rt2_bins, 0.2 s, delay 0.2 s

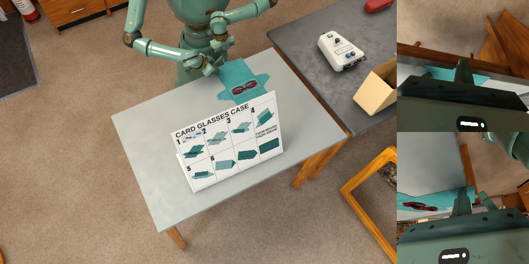R 382 -89 20, 1 64 -77, -100 0 0, 0. L 328 -13 1, 34 0 -94, 1 100 0, 0. Base. Camera 1249 -551 1201, -45 17 -88, 45 89 -6

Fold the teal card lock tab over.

0 128 127 127 128 128 128 255 129 127 128 128 128 128 255 128 128 128
